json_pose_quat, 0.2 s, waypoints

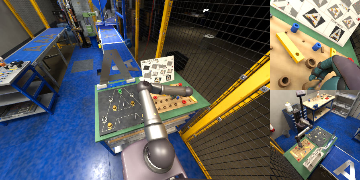R 460 -404 48, 0 0 -100, 96 -28 0, 11, tips 16 36 123, 24 62 125, 6 62 125, -9 40 61, -21 40 55. Base. Camera 20 129 758, 66 -20 -72, -29 -96 0
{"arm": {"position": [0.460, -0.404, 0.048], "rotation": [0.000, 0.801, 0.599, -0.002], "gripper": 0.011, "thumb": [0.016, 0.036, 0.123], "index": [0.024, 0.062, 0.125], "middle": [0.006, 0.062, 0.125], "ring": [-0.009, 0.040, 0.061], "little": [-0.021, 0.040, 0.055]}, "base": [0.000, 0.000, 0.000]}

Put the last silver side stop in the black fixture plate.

{"arm": {"position": [0.459, -0.404, 0.048], "gripper": 0.000, "thumb": [0.017, 0.052, 0.117], "index": [0.022, 0.052, 0.122], "middle": [0.006, 0.052, 0.121], "ring": [-0.010, 0.040, 0.059], "little": [-0.021, 0.040, 0.053]}}
